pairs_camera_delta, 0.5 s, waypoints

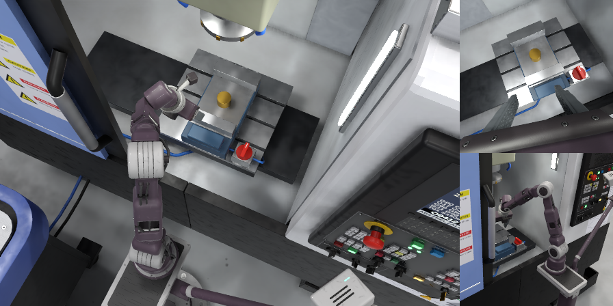R -123 -132 1317, 18 4 98, 83 53 -17, 76. Camera 1447, 4 -36 -93

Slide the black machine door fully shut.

position x=-82 y=+65 z=-169 rotation rx=+11.2 ry=+2.5 rz=-10.2
